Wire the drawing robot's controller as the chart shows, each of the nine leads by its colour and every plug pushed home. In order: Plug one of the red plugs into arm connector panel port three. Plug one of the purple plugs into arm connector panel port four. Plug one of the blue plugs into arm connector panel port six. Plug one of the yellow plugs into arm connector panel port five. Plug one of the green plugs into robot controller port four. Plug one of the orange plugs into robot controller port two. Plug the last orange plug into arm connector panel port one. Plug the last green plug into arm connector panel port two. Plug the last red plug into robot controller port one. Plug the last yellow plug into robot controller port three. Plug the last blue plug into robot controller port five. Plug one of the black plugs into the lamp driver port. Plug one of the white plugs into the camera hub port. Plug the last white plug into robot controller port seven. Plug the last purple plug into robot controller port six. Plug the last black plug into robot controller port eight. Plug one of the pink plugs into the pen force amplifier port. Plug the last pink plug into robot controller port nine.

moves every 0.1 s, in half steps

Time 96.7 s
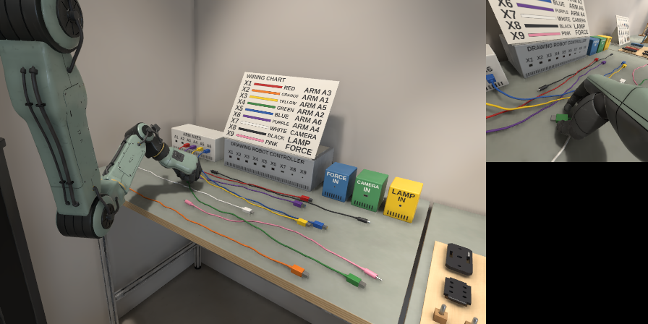C520 R454615513504586550600500491015t520532649i520580650m509552581r487549572e415591400

Rm500497506r500498507
Rm499498505r500500505
Rr500500503
Rr500500502
Rm500501502
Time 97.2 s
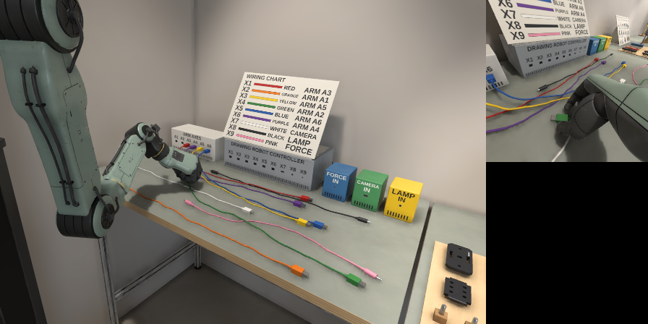C520 R454615513504586550600500491015t520531649i520581650m508551588r487548579e415591400

hold
hold
R501488498m500501501
R500476496m500501501
R497474487m500501501
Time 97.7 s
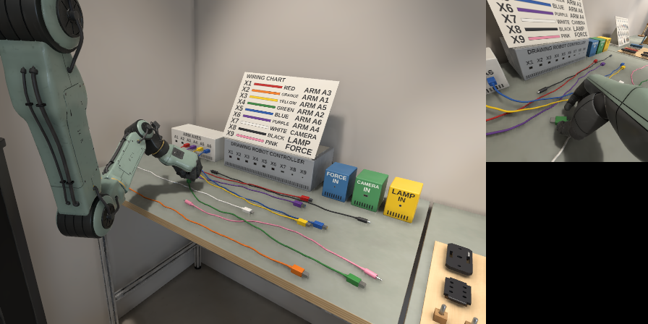C520 R454612512504586550600500491016t520531649i520581650m508552589r487548579e415591401

R498478477m500501501
R498482468
R497486465
R496496467
